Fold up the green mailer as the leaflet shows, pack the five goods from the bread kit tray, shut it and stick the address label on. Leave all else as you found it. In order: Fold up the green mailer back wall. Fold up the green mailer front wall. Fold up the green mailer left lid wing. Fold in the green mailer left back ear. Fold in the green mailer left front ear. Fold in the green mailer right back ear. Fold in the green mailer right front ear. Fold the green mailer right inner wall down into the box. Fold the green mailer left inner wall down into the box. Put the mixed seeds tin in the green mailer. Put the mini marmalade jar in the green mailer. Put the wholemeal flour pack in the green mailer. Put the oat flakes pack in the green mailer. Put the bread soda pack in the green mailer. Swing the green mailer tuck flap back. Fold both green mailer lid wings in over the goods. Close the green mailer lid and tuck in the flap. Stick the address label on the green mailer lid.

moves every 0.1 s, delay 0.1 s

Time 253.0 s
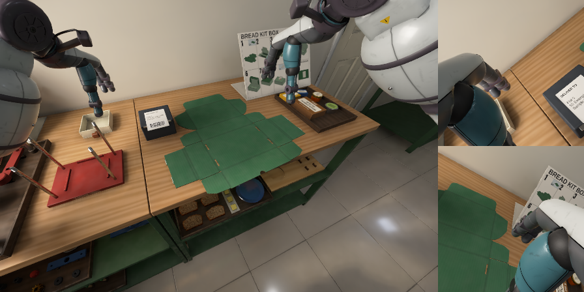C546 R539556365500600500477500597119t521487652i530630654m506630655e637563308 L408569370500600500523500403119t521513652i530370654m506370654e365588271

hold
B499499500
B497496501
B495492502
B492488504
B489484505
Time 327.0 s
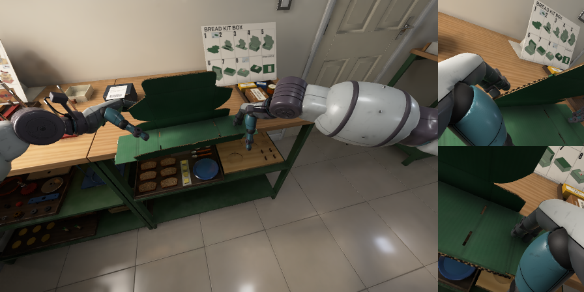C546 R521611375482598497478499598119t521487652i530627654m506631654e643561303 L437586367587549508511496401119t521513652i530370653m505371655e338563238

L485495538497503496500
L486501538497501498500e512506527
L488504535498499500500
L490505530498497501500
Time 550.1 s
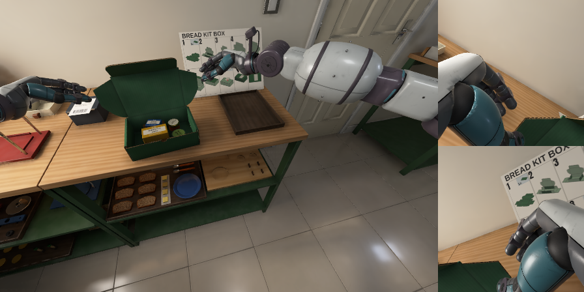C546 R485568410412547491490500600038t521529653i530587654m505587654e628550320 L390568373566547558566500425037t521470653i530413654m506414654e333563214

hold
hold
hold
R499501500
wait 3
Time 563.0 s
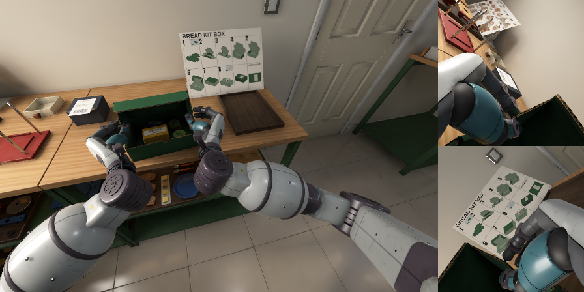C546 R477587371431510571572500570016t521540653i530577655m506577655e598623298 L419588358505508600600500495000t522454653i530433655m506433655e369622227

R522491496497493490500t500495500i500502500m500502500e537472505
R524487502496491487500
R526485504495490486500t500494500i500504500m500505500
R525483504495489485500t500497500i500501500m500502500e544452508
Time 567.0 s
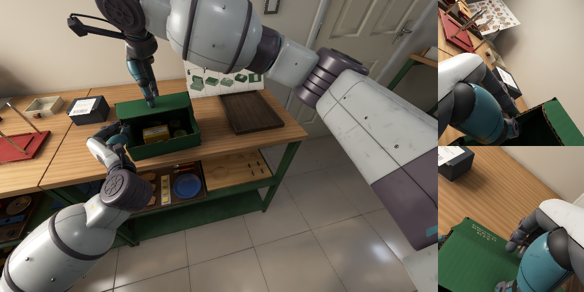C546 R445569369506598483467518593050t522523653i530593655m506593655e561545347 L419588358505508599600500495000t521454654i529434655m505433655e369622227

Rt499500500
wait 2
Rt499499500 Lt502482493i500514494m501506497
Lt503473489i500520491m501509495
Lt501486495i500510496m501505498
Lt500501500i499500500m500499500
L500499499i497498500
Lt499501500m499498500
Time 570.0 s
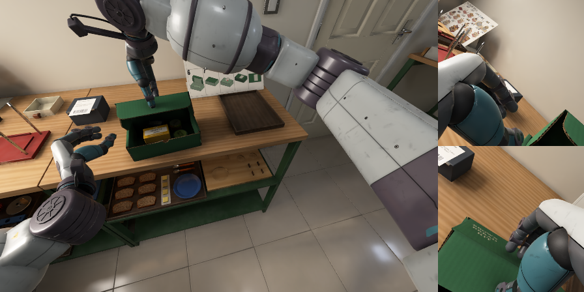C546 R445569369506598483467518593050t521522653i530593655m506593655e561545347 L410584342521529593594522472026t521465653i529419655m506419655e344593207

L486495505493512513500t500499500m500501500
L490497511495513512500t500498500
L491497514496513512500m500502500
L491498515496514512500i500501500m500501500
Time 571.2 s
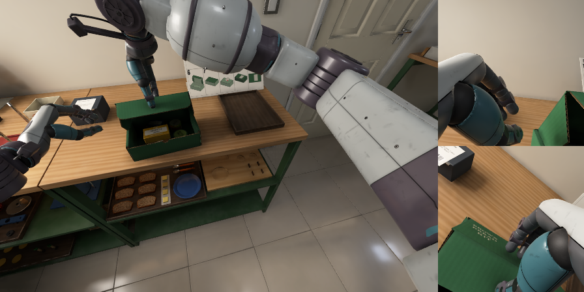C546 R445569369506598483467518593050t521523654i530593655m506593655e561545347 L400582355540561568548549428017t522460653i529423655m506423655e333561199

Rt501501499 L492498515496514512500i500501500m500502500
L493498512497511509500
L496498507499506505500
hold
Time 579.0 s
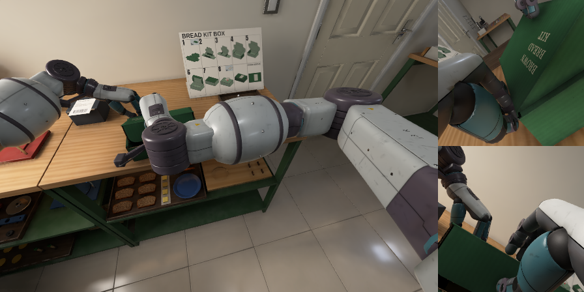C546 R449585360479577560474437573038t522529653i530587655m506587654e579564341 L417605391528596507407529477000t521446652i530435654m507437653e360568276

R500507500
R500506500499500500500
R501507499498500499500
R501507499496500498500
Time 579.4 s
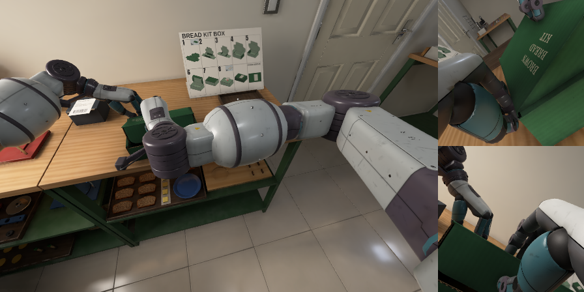C546 R449587359479578559474438574035t522531653i530585654m506587654e579566341 L417605391528596507407529477000t521446652i530435654m507437653e360568276

R500507499494500498500e499497501
R500506500491500497500
R500505499489500496500
R500505499488500496500
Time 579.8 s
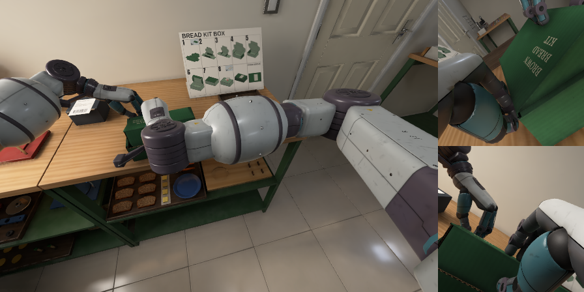C546 R450589358482584552472445579036t522529653i530585654m506587654e578565341 L417605391528596507407529477000t521446652i530435654m507437653e360568276

R500505499488500496500
R500505498487500496500e497494501
R500504498487500495500
R500503498487500495500
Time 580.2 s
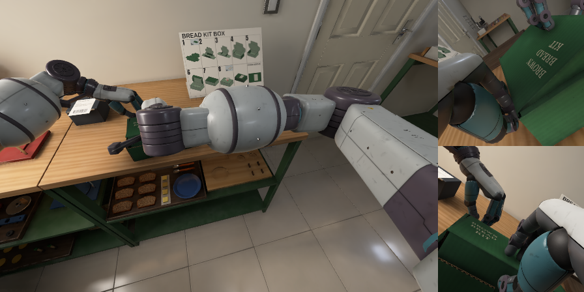C546 R450591357488593535470463588033t522533652i530585654m506588654e577563342 L417606391528596507407529477000t521446652i530435654m507437653e360568276

R501505498487500495500
R500505499487500496500t500501500i500497500m500497500
R500505499487500496500t500503500
R500505500487500496500t500504499i500495499m500497500e496496502
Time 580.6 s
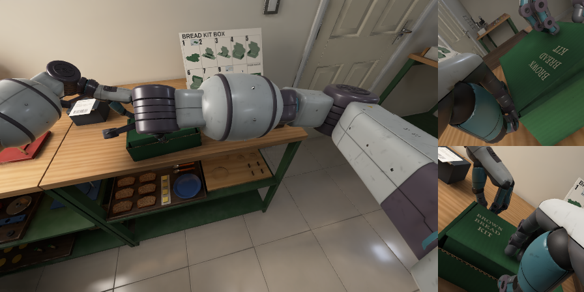C546 R450593356493598520468478592032t522533652i530585654m506586654e576563342 L417606391528596507407529477000t521446652i530435654m507437653e360568276

R501505500488500496500t500496501i500501500m500500501
R501506501489500496500i500502500m500501501
R500506500492500497500i500504501
R500504501495500498500m500501500
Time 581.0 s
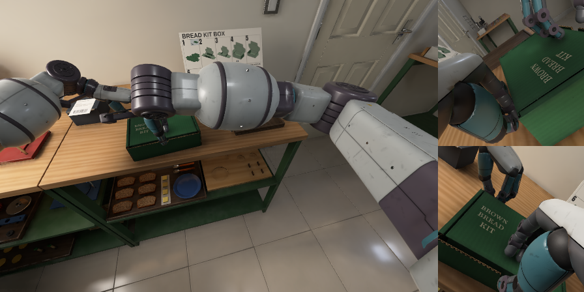C546 R451595355498600504467496594034t522531653i530585654m506586655e574562343 L417606391528596507407529477000t521446652i530435654m507437653e360568276

hold
hold
hold
L500499500
R500502500i501501500 L499497501
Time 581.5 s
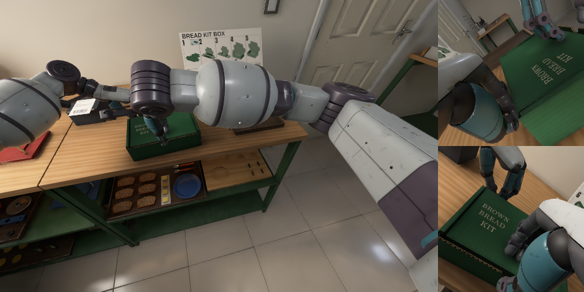C546 R451595355499600502467498594036t522530653i530586655m506586654e574562343 L417606391528596507407529477000t521446652i530435654m507437653e360568276

L497494503
L494490505t504479491i499516493m500504498
R499499500 L490487504500497499500
R499495500t500501500i500500501m500499500 L487484501501494497500t504478491e490493490
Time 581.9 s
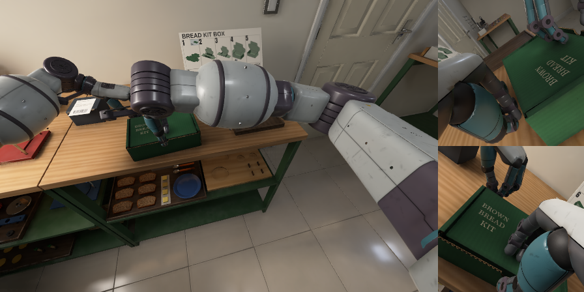C546 R451595355499600502467498594036t522530653i530586654m506586654e574562343 L415603392528596507407529477000t521446652i531435654m507437653e360567277

R499491500500499500500i500499500 L482483496502489496500t502485494i498511495m500502499
R500487501501498500500t500502500m500498500 L478480492503486495500t501497499i498504498m500498501
R504481503502494500500t500501500i499498500 L476479489502484494500t500509501i499495500m499492502
R508476506502489501500t500502500i499498500 L476478489503484494500t500506501i499498500m499496501
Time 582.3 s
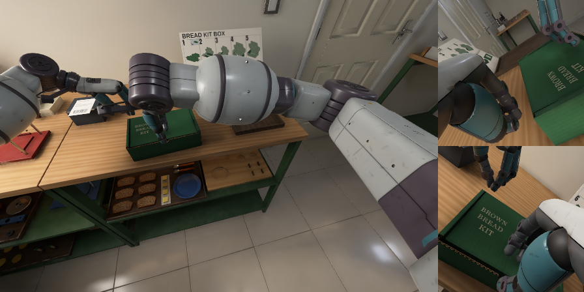C546 R451592355499600503465497594034t522531653i530585655m506585654e574560343 L408595391532594514414535464000t521446652i531434654m506436653e354565269

R512473510503485502500t500503500e528484497 L479483490504484494500t501508501i499495500m500494501
R514475513503484502500t500508498i500495498m500497499 L482490491504485495500t500503500i499498500m500498500e480499463
R513482515503484503500t500502500i500497500m500497500 L484497492505485495500t500505500i500495500m500495500
R511491517502484503500t500505499i500496500m500498500 L483500492505485496500t500502500i500498500m500498500
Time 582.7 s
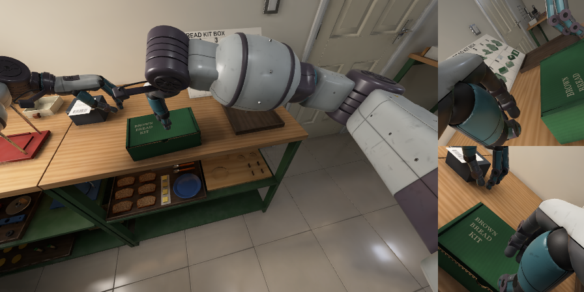C546 R455581360496600507445492583025t522537652i530581654m506582654e586554342 L399588387534590528428544447005t521454653i530429654m506429654e344564252

R510498518501483504500t500497501i500502501 L483504492506485496500t500504500i500496500m500497500
R510500519501483504500t500501500i500499500m500497500 L482503492506484496500m500498500
R511502518501483504500t500501500i500498500m500499500 L482504491506484495500t500503500m500497500
R511500518501484504500t501510498i500492498m500497499e524502490 L482504491507484495500i500498500
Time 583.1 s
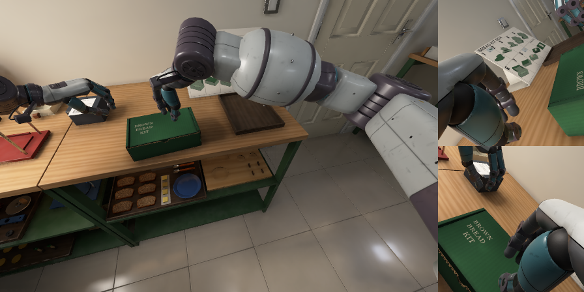C546 R459580367490599507428488568023t522537653i529580655m506580654e596556338 L392589384531585541444552436012t521458653i530426654m506426654e338565237

R510500518501483504500t500501500i500498500m500498500 L483504492507484496500t500502500m500498500
R511501519501483504500t499500500i500499500m500499500 L484503493506485496500i500498500m500498500
R512502519501483504500t500506498i500496499m500497499 L484502493505485496500e492486475
R512501518501485504500t499500501i500499501m500499501 L485503494505485496500t500502500i500498500m500498500
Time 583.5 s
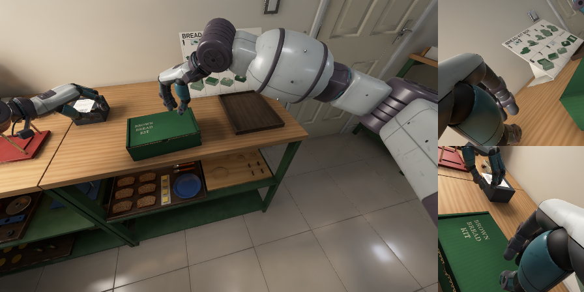C546 R463580374484598506414483549017t522540652i529576654m506578654e604557334 L385591382526580554461560430016t521460653i530424654m506424654e335563225

R509500513501488503500t500501501i500498501m500496501 L488501495505488498500m500499500
R506501508500492502500t500496502i500502501m500500501 L492502496504492499500
R503501507500494501500t501506499i500495499m500497499 L493501497503494499500
R502501507500494501500t500501500i500499500m500498500 L495502498502495498500e499497494
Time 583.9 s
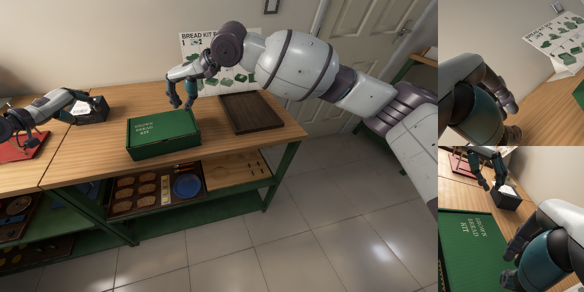C546 R466580378480598504410480538015t522541653i529575655m506576655e606558333 L381591381521576561472565429019t521461653i530422654m506423654e333558221

R503500507501494501500t500504499i500496499m500498499 L495502498501495499500
R504500506501494502500t499497500i500501500m500500501 L495502498502495499500t501501500i500499500m500499500
R504500507500494502500t500499500i501500500m500499500 L495500498502494499500e503522491
R504500507500494501500t500504499i500497499m500498499 L494502497503494498500
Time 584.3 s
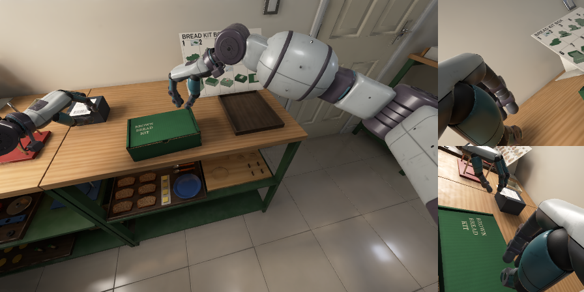C546 R467581381477597503407477529011t522542653i530573654m506574655e606560332 L379592380517574565479567429020t521462653i530422654m506422654e333562217

R503499508500493501500t501513497i500492498m500495498 L492501498503493499500e506531490
R504500508501493501500t502518494i499488496m500494497e499501501 L491503498503493499500
R505500509501492502500t499497501i500502501m500499501 L492503499504492499500t500501500i500499500m500499500e510537492
R508499511501490502500t499494502i500503501m500502501 L490505500504490499500
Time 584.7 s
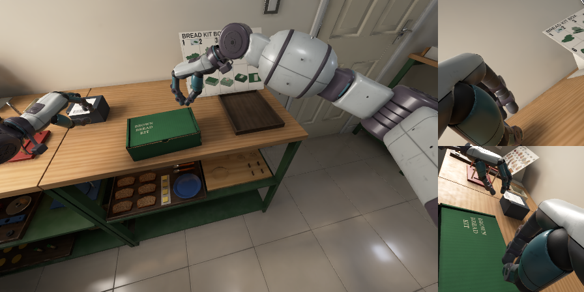C546 R469580384475597502405476519000t522552650i529567653m506569652e606560332 L375592379513571569487570430021t522463653i530421654m506421654e336573213

R509499513501488502500t499491503i500504502m500503502 L490506500505488500500t500502500i500498500m500498500e520552493
R509500515501486502500t500496502 L488508501506486500500
R509501517501484503500t501504499i500497499m500498500 L486508500507485501500t500502500i500498500m500498500
R509500517501484504500t500501500i500499500m500499500 L484510500507484501500
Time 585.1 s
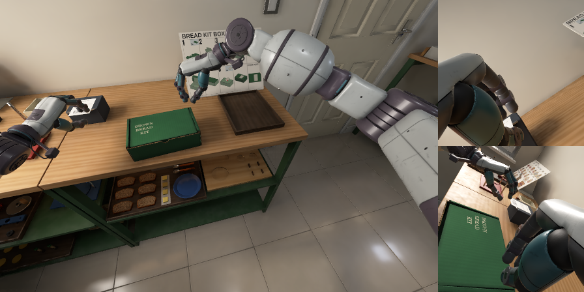C546 R472580389472596500404472503007t521544653i529571655m506572654e604562333 L371594380502567575498575434024t521464653i530420654m506420654e342589211

R509499517501485503500t500504500i500496500m500496500 L484510500508484501500t500502500i500498500m500498500
R508499512501490502500m500496501 L487510500507485500500
R504500507500494500500t500503500i500496500m500496500 L489508500506487501500
R502500503t500504500i500496500m500496500 L494504500504491501500
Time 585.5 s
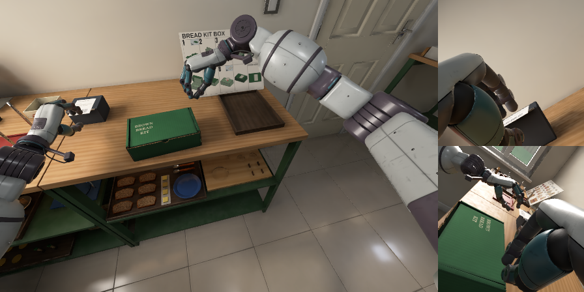C546 R475580395469595495406468485000t521548653i529567655m506567655e598565335 L363597379485559580511581442028t521466653i530418654m506418654e362618211

Rt501508497i500494498m500497498 L498502500502495501500
Rt502518493i500488495m500494497
Rt503527488i499482491m501491495
Ri499482492m501493497
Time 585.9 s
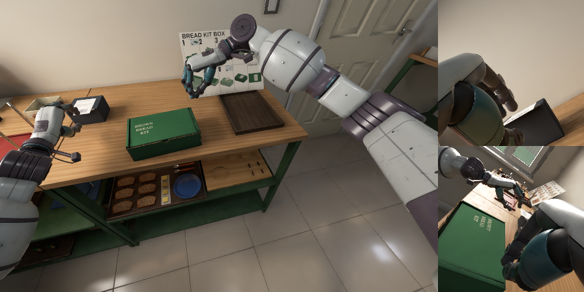C546 R475580395469595495406469485000t521553652i529565654m506562652e597565335 L362598379481557580513582444028t521466653i530418654m506418654e367623212

Rt504524490
hold
L500500501
L500500502
L499500505i500499500
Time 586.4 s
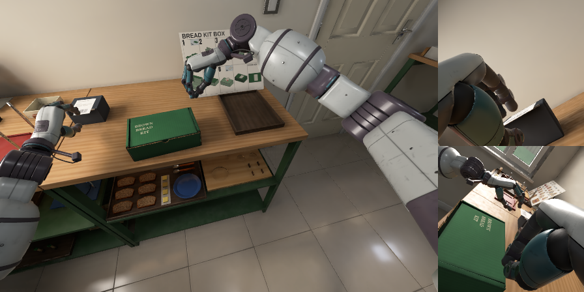C546 R475580395469595495406469485000t520554652i529565654m506562653e597565335 L362598380481557580513582444028t521466653i530418654m506418654e367623213

L498501512500499500500t500497500i500501500m500501500
L497501518t500500501i500500501e501498517
L496501521t500501500m501500500
L494500520t500497500i500502500m500502500
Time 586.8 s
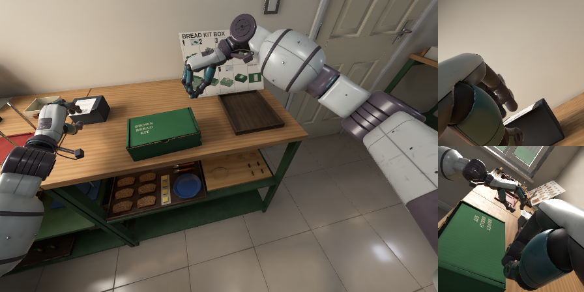C546 R475580395470595495406469485000t520554652i529565654m506562653e597565335 L362598384481557580514582444027t521465653i530418654m506418654e368623217

L495502519500499500500t500499500m500501500
L495500515i500503499
L498500509t500494499i500506499m500502500
L498498504t500499500i500501500m500501500
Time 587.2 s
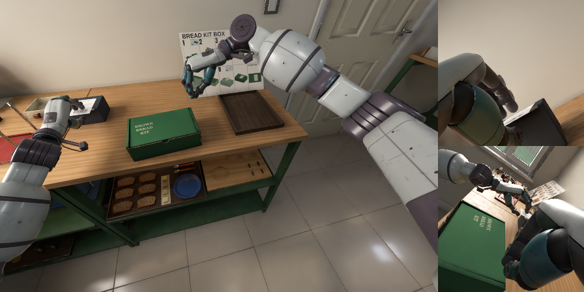C546 R475580395470595495406469485000t520554652i529565654m506562653e597565335 L360599391480557579514582444024t521464653i530420654m506419654e369623224

Lt500494499i500503500m500502500
Lt500502500i500498500
Lt500501500i500500501
Lt500499500i500503500m500504500
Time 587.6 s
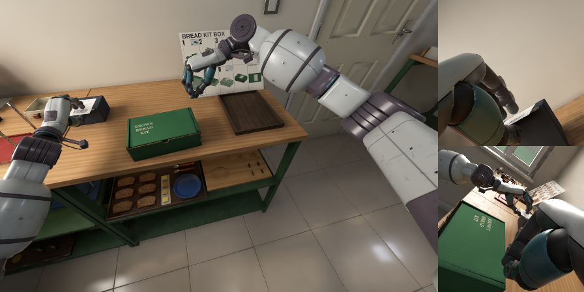C546 R475580395469595495406469485000t520554652i529565654m506562653e597565335 L359598392480557580514582445020t521462653i530422654m506421654e368622225

Lm500505500
Lt500497501i500506500m500505500
Lt500497501i500505500m500505500
Lt500497500i500505500m500505500
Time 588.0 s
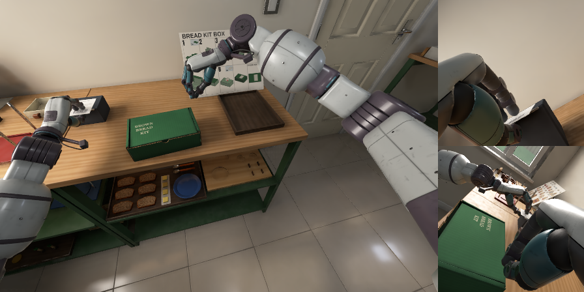C546 R475580395469595495406469485000t520554652i529565654m506562653e597565335 L359598392480557580514582445011t522459653i530427655m506427654e369622225

Lt500495500i500506500m500505500
Lt500495500i500505500m500505500
Li500506500m500505500
Lt500498499i500503499m500501499
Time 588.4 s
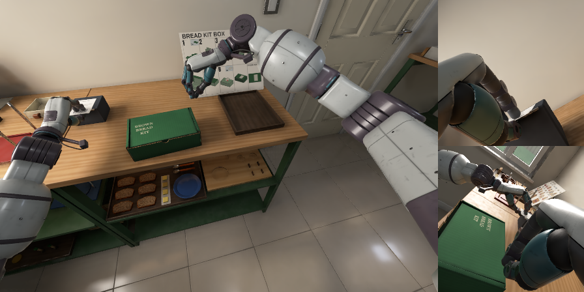C546 R475580395469595495406469485000t520554652i529565654m506562653e597565335 L359598392480557580514582445004t522455654i530432655m506431655e368622225

Lt500493497i500505497m500503498
L500502501t501487495i500508496m500504497
Li500509496
Li499510497m501506498
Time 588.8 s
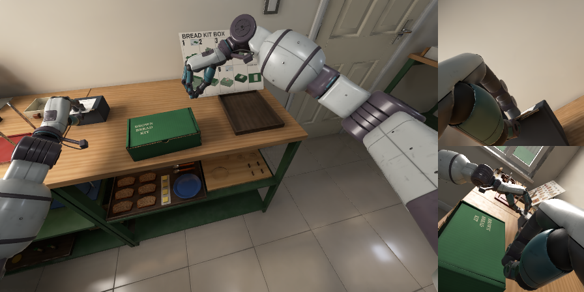C546 R475580395469595495406469485000t520554652i529565654m506562653e597565335 L359598393480557580514582445000t522451652i530432654m506431654e369622225

Li499510496m501506497
hold
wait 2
L500502500
L500501500
